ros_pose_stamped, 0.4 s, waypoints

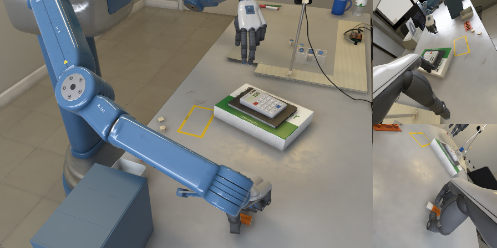R 811 -540 758, 16 0 -99, 0 100 0, 18, tips 24 39 155, 24 94 156, 9 62 105, -14 57 94, -30 56 85. L 629 160 903, 0 0 -100, -47 88 0, 136, tips 21 16 175, 34 -149 177, 9 -149 178, -14 -57 93, -31 -56 84. Camera 883 -1107 1529, -29 73 -62, 93 36 -1
right_pose: {position: {x: 0.8110, y: -0.5397, z: 0.7583}, orientation: {x: -0.001, y: 0.997, z: 0.002, w: 0.079}}
right_gripper: {position: 0.0177}
right_thumb: {thumb_x: 0.0242, thumb_y: 0.0389, thumb_z: 0.1547}
right_index: {index_x: 0.0244, index_y: 0.0943, index_z: 0.1565}
right_middle: {middle_x: 0.0086, middle_y: 0.0617, middle_z: 0.1049}
right_ring: {ring_x: -0.0141, ring_y: 0.0571, ring_z: 0.0937}
right_little: {little_x: -0.0299, little_y: 0.0557, little_z: 0.0846}
left_pose: {position: {x: 0.6288, y: 0.1597, z: 0.9027}, orientation: {x: 0.242, y: -0.970, z: 0.001, w: 0.001}}
left_gripper: {position: 0.1363}
left_thumb: {thumb_x: 0.0211, thumb_y: 0.0161, thumb_z: 0.1750}
left_index: {index_x: 0.0341, index_y: -0.1487, index_z: 0.1770}
left_middle: {middle_x: 0.0090, middle_y: -0.1487, middle_z: 0.1780}
left_ring: {ring_x: -0.0137, ring_y: -0.0570, ring_z: 0.0934}
left_little: {little_x: -0.0306, little_y: -0.0557, little_z: 0.0843}

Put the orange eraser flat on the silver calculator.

right_pose: {position: {x: 0.8112, y: -0.5403, z: 0.7480}, orientation: {x: -0.001, y: 0.997, z: 0.001, w: 0.080}}
right_thumb: {thumb_x: 0.0241, thumb_y: 0.0390, thumb_z: 0.1547}
right_index: {index_x: 0.0240, index_y: 0.0939, index_z: 0.1562}
right_middle: {middle_x: 0.0086, middle_y: 0.0617, middle_z: 0.1051}
right_ring: {ring_x: -0.0142, ring_y: 0.0572, ring_z: 0.0946}
right_little: {little_x: -0.0293, little_y: 0.0556, little_z: 0.0847}
left_pose: {position: {x: 0.6289, y: 0.1597, z: 0.9027}, orientation: {x: 0.242, y: -0.970, z: 0.001, w: 0.001}}
left_thumb: {thumb_x: 0.0212, thumb_y: 0.0162, thumb_z: 0.1754}
left_index: {index_x: 0.0340, index_y: -0.1490, index_z: 0.1769}
left_middle: {middle_x: 0.0090, middle_y: -0.1491, middle_z: 0.1780}
left_little: {little_x: -0.0304, little_y: -0.0557, little_z: 0.0843}
